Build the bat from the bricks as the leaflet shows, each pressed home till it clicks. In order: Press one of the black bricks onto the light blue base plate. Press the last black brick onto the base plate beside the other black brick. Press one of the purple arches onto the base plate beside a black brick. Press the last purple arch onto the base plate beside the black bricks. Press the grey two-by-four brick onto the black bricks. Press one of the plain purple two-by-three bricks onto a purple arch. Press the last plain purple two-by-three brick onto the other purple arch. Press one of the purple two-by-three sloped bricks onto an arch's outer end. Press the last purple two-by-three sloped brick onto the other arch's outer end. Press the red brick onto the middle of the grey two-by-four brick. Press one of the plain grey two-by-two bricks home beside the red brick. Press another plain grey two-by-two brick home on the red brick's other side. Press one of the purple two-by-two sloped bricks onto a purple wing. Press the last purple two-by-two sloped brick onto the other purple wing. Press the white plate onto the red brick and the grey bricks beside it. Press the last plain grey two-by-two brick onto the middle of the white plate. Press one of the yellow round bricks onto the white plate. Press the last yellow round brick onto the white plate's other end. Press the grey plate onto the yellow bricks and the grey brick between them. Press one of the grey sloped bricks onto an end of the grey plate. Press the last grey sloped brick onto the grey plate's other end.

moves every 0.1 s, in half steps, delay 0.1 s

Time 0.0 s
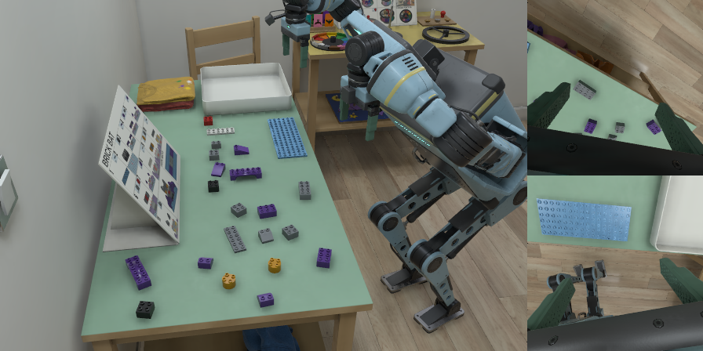C535 R524663647500600500458500591110e570634704 L559666539500600500542500409110e608647492

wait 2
R500502500 L500502500
Re500492504 Le502496496
hold
Re499484506 L500500500e504488495
Re499482506 Le505486494
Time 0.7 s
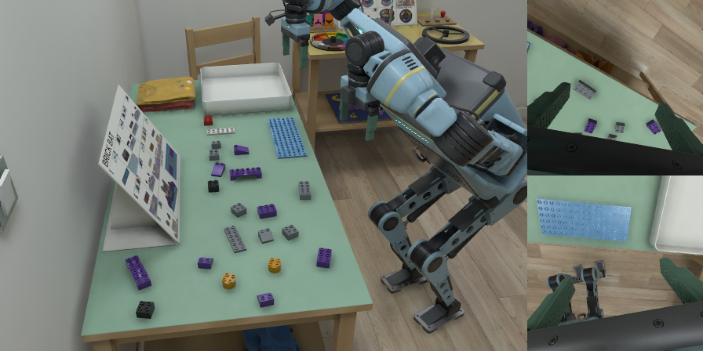C535 R525663647500600500458500591110e570632705 L559666539500600500542500409110e609646492

Re501476507 Le505482494
Re501476507 Le505484494
R498502499e500474509 L498502499e505480494
Re498472508 Le506480492
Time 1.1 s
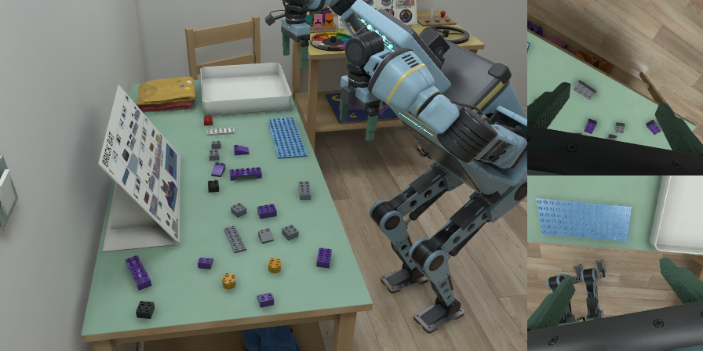C535 R524663647500600500458500591110e570628706 L558666539500600500542500409110e610643491

Re500470509 Le508478493
Re500470509 Le507478495
Re498470508 Le505478494
Re499468506 Le505478494
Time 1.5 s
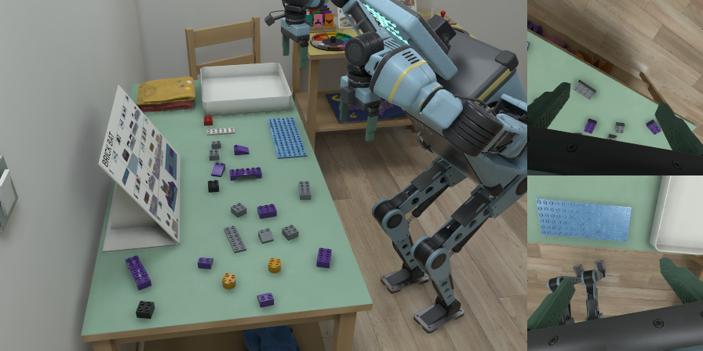C535 R524663647500600500458500591110e570620708 L558667539500600500542500409110e612637489

Re499470506 Le507478495
Re499472506 Le506478496
Re497472505 Le504480495
Re497470505 Le504480495
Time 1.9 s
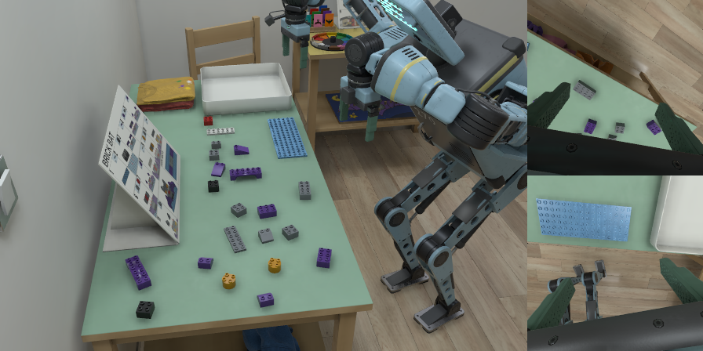C535 R524664647500600500458500591110e570615709 L558667539500600500542500409110e613633488

Re498468504 Le504476495
Re498470504 L502500501e504476495
R502500501e496472503 Le504478497
Re496472503 Le504478497
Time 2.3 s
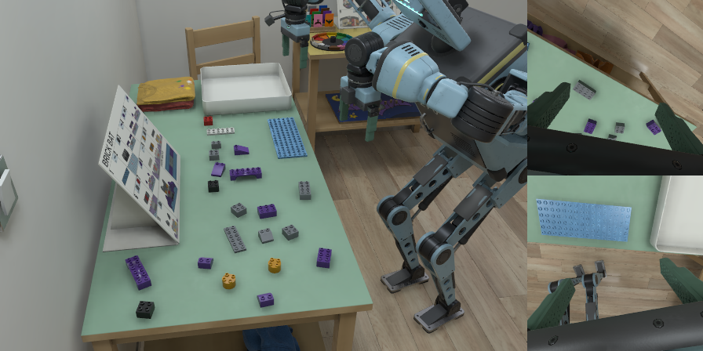C535 R524663647500600500458500591110e569608710 L558667539500600500542500409110e613629488

R500498500e496470503 Le504478497
Re496470500 Le504478497
Re497474501 L500498500e503480499
Re497482501 Le503486499
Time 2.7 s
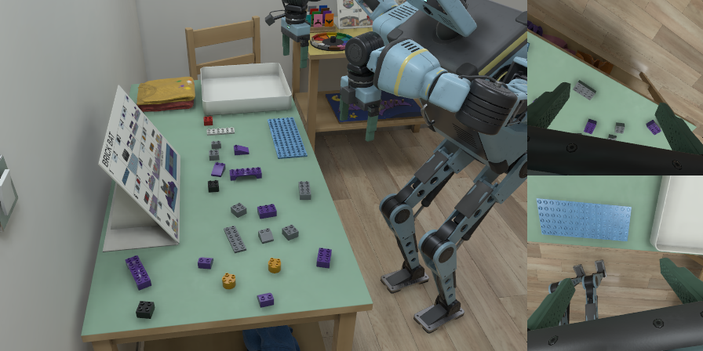C535 R524663647500600500458500591110e568602710 L559667539500600500542500409110e614624487

R500498500e497486501 Le501490498
Re499488502
L500498500
hold
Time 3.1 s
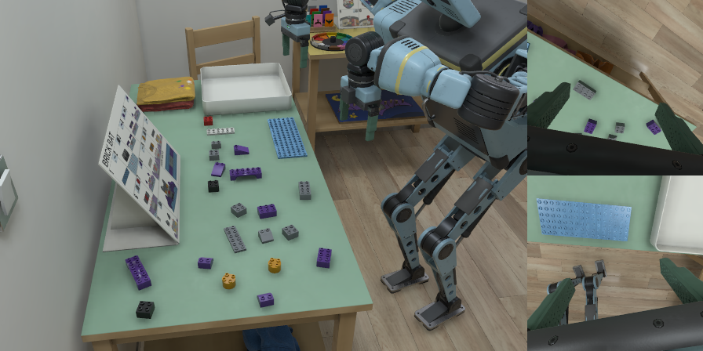C535 R524663647500600500458500591110e568598710 L559666539500600500542500409110e615621487

hold
hold
B501501499
B504504494
B508508486
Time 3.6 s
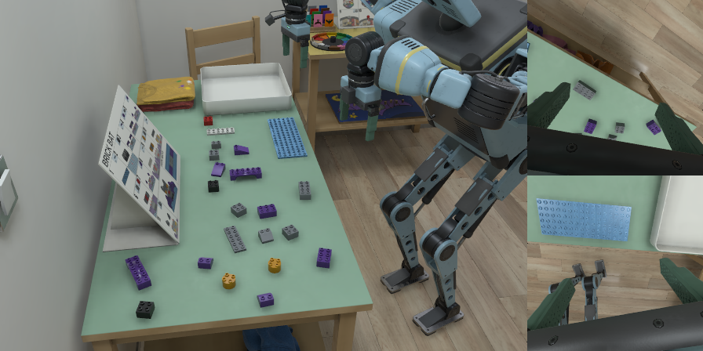C535 R524663647500600500459500591110e568598710 L558666539500600500542500409110e613621486

B514513478
B519518471
B524522464
B528525457
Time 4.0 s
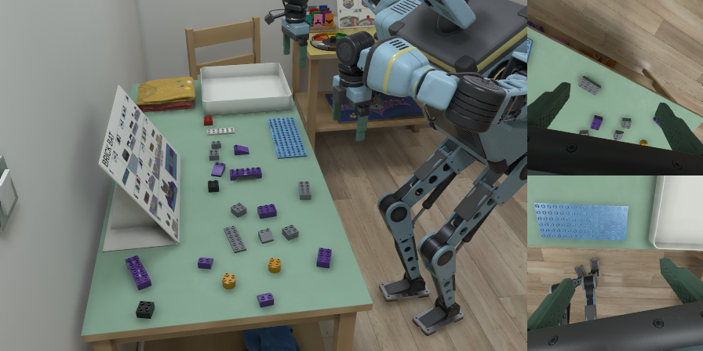C535 R524663648500600500464500593110e571598708 L552666538500600500536500407110e604621483

B532528451
B534530447
B536532444
B538534441
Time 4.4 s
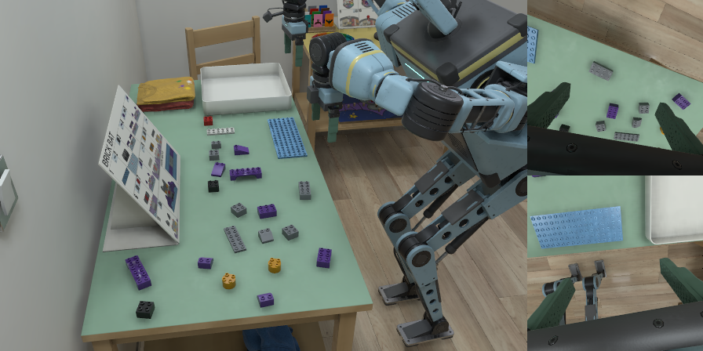C535 R523663651500600500478500597110e578598704 L535666538500600500522500403110e579621476

B540535440
B540535439
B540534440
B538533442
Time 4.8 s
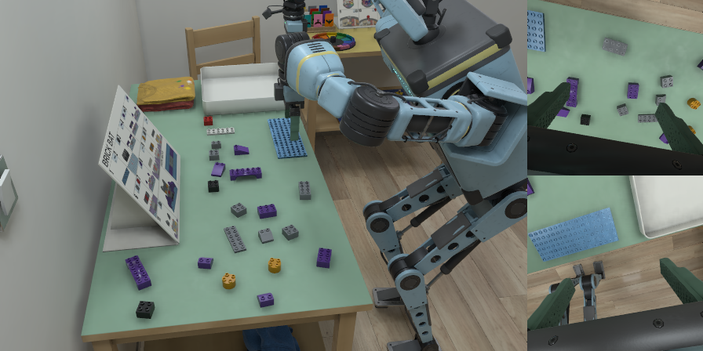C535 R523663655500600500498500600110e588598695 L511666542500600500502500400110e537621473

R501500503 B536532445
B533530449
B529527454
B526523459
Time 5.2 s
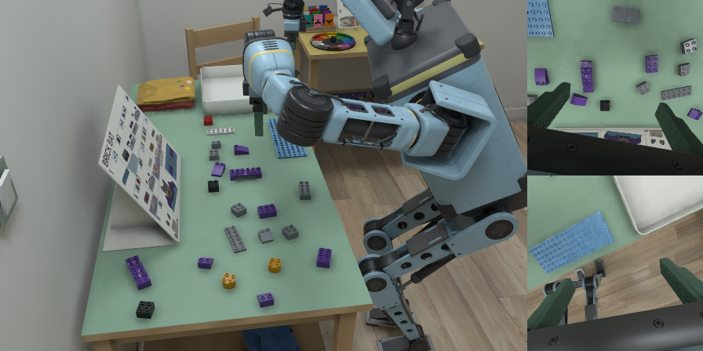C535 R523663658500600500512500599110e593598689 L495666548500600500488500401110e515621475

B522519466
B517516474
B512512481
B506506489
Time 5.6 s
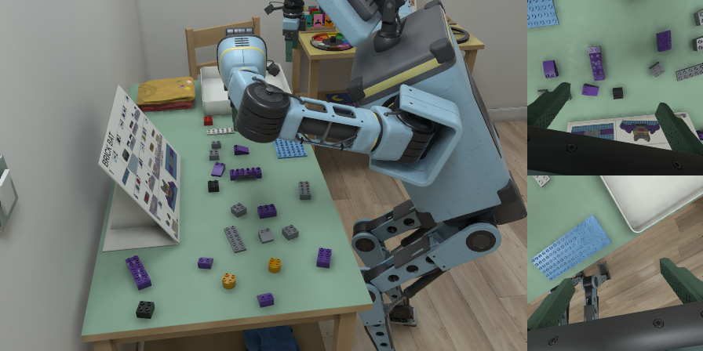C535 R523663661500600500523500597110e596598684 L483666554500600500477500403110e496621479

hold
hold
hold
hold
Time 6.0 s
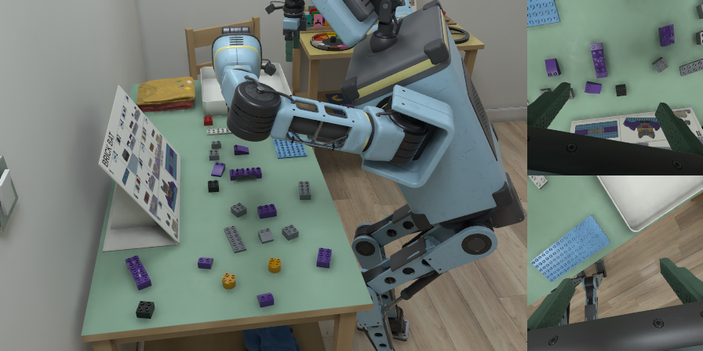C535 R524663661500600500525500597110e597598683 L482666556500600500475500403110e493621480

hold
hold
hold
hold
R501500503
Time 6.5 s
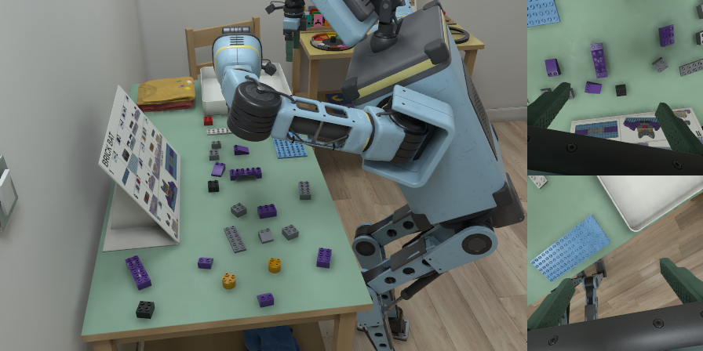C535 R524663661500600500525500597110e597598683 L482666556500600500475500403110e493621480

R502500505500502500500
R505500509499504502500
R507498512498506504500
R510498516498506504500e521504503
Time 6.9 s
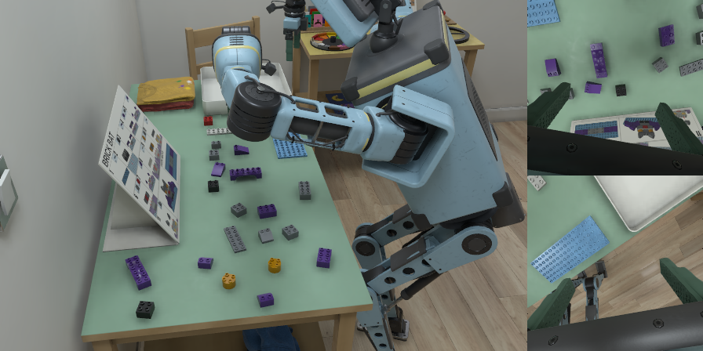C535 R524663662499600500527501596110e598599683 L482666555500600500475500403110e493621480

R512500521498508504500e522506504
R513500524498510504500e526510506
R516502526496510503500e530514508
R518504527496512505500e533518510
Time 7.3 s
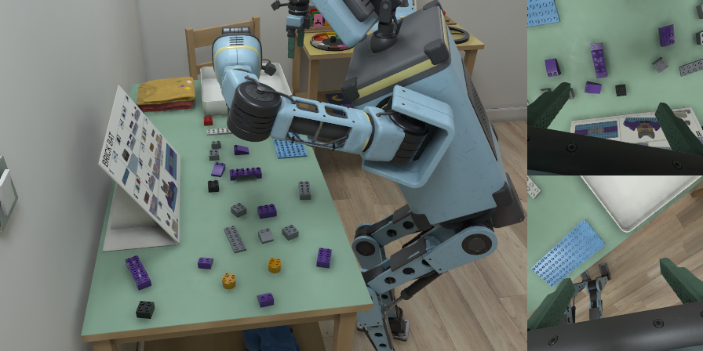C535 R527663668496600498534504594110e605602685 L482666555500600500475500403110e493621480

R518506527495512506500e535522510
R519508525495512506500e535524510
R519512525493512505500e534530512
R518514522493514505500e534534512
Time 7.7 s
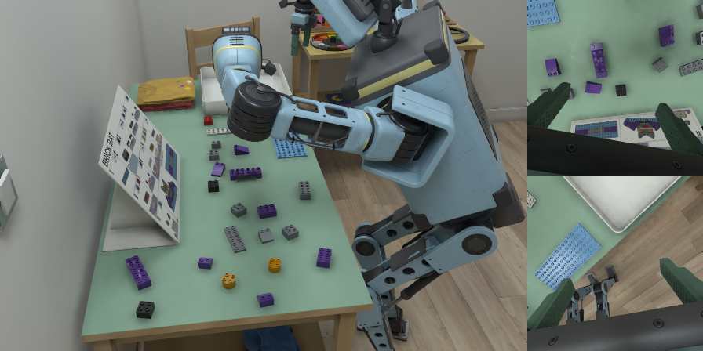C535 R531664673491599494541509591110e611606687 L482666555500600500475500403110e493621480

R517518520490514506500e534540512
R514522516490510506500e531544513
R513524511488510505500e527546513
R507528504488508505500e522550513
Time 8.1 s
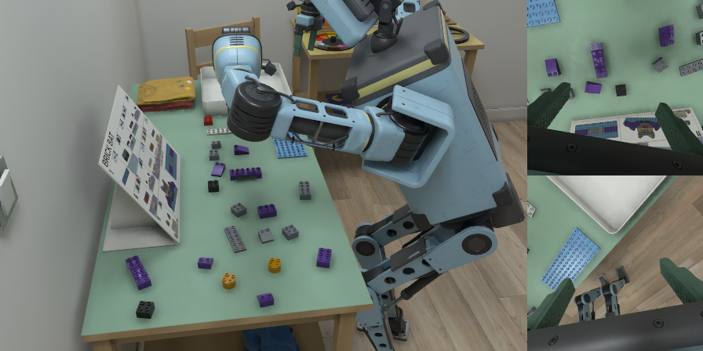C535 R534669677486598488548518586110e618615690 L482666555500600500475500403110e493621480

R504530497488506507500e516556512
R498532490486506506500e512558512
R492532485486504506500e501558512
R485532477486500506500e497562512
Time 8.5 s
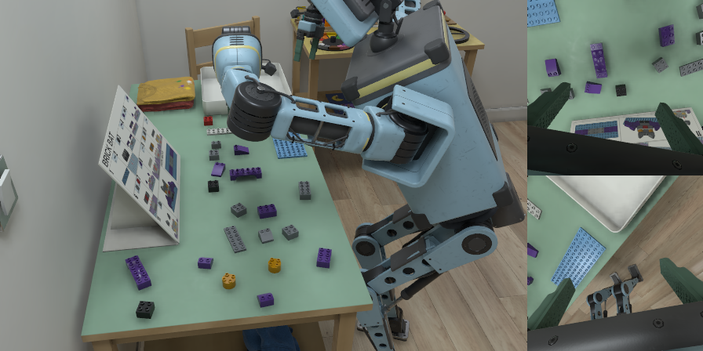C535 R535675676480596479551529581110e622626693 L482666555500600500475500403110e493621480

R477530469486496506500e486558511
R471526464488494507500e479556512
R465524458489494508500
R459520451491490509500e463552507 Le502500501
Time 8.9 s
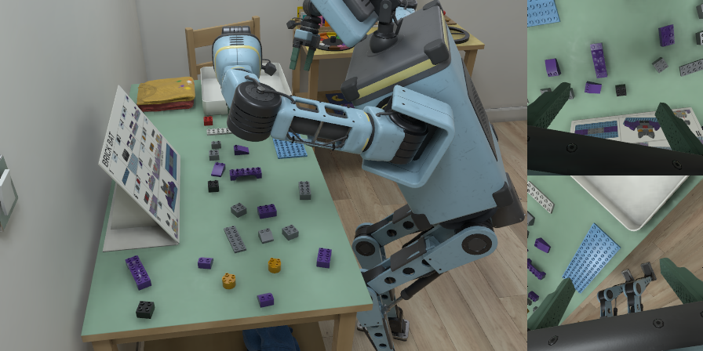C535 R528682667475591468546541579110e617642696 L482666555500600500475500403110e493621480

R458516444491488509500e453542506
R455508438493486510500e449536504
R457506434494484508500e445532502
R457502434498482508500e436520500
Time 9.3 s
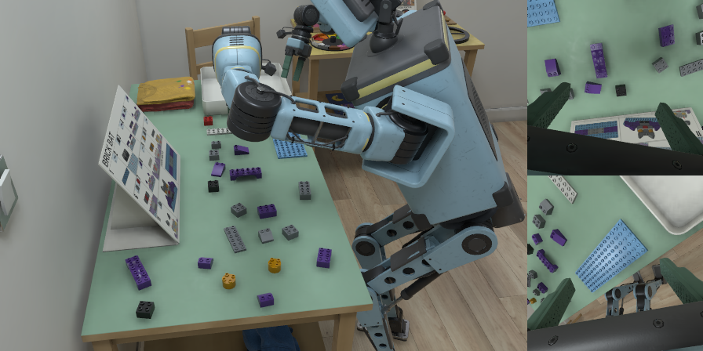C535 R520684656473588461537547580110e610649696 L482666555500600500475500403110e493621480

R457498432501482507500e432510498
R460494431503482508500e436506495
R465492431505480507500e436500493
R466492432508480506500e433492492
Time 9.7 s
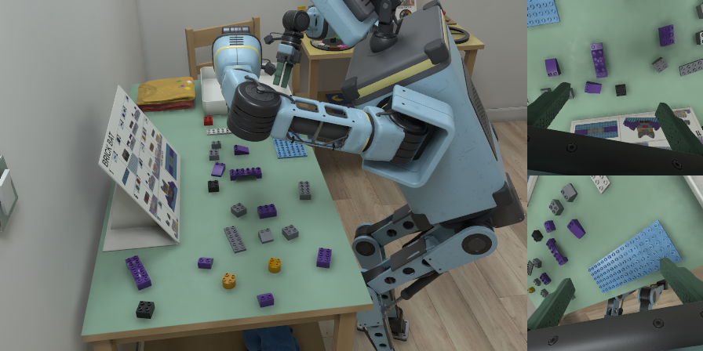C535 R510684640475587458521547586110e592652695 L482666556500600500475500403110e493621480

R469490436510480507500e434482490
R474488440512482508500e439474488
R478488445513482506500e441468484
R482488451514482507500e444464482
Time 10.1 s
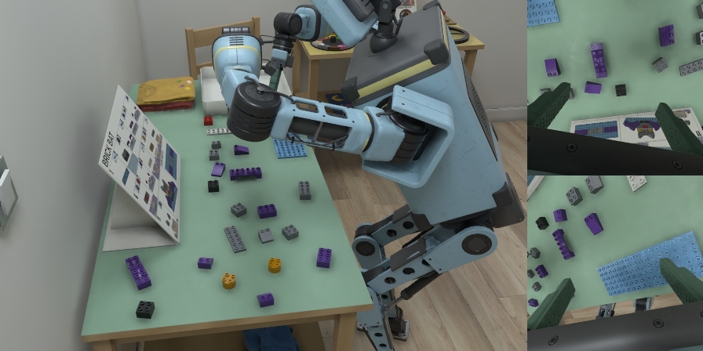C535 R505682628476589462507541591110e581649693 L482666555500600500475500403110e493621480

R484490456516484508500e452464483
R486492460517486506500e455462482
R487490467517486506500e459456480
R489490472517488506500e463454480
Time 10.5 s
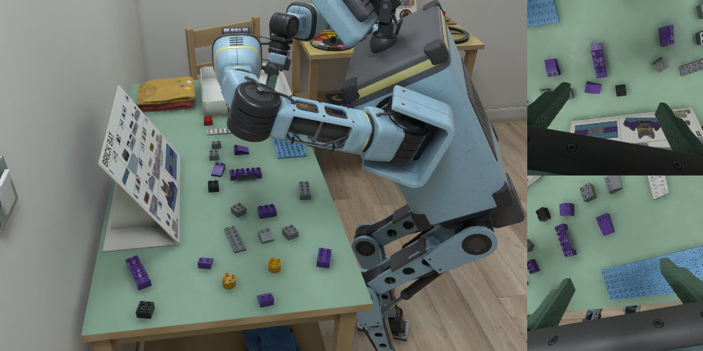C535 R502680618476592470495530595110e570641689 L482666555500600500475500403110e493622480

R491492478517490506500e470454479
R491492482517492506500e471458477
R492492485517492506500e477460480
R495494488515492505500e479464479
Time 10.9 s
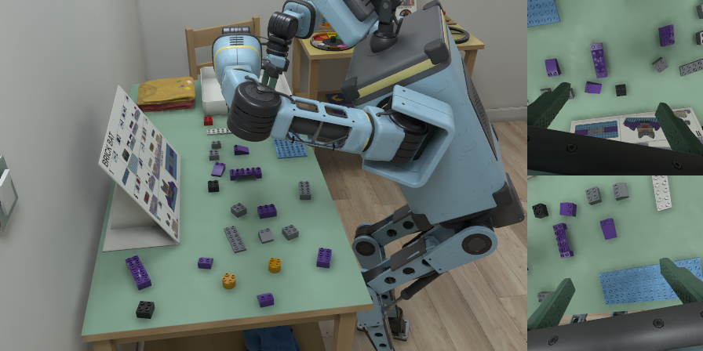C535 R499678614473594481487516598110e563631685 L482666555500600500475500403110e493621480

R495494493513494504500e486462482
R495496496512496503500e488468483
R495494497512496503500
R496496498510496503500e493476488
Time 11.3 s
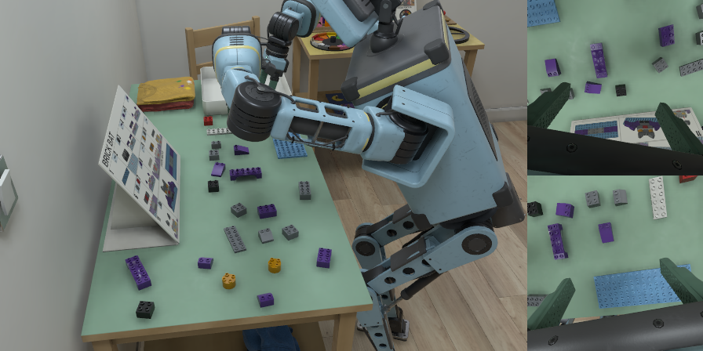C535 R498677612471595489482506598110e560623681 L482666555500600500475500403110e493621480

R497496501508498502500
R498496499505498503500
hold
R500500500502500501500
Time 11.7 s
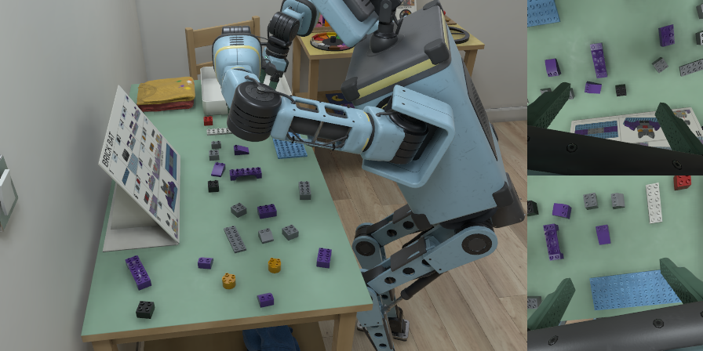C535 R498676612469595493480500598110e558620679 L482666555500600500475500403110e493621480

hold
hold
R491508487500500500460 L495506484499480497460
R481516471500500500460 L486514464500458496460
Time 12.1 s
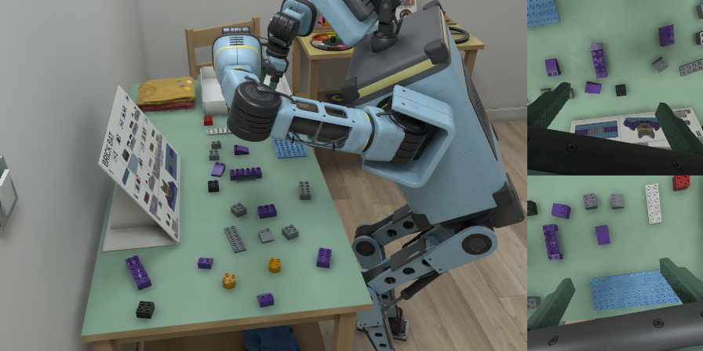C535 R497677611469595494480500598102e557620678 L482667554501600500481500402105e493622479

R465530445500500500460e446498456 L474524436501440494460
R451540423500500500461e427502435 L463534411501428494460
R443546407e418512422 L460540396501422494473
R441548407e420524414 L457540392502422492500
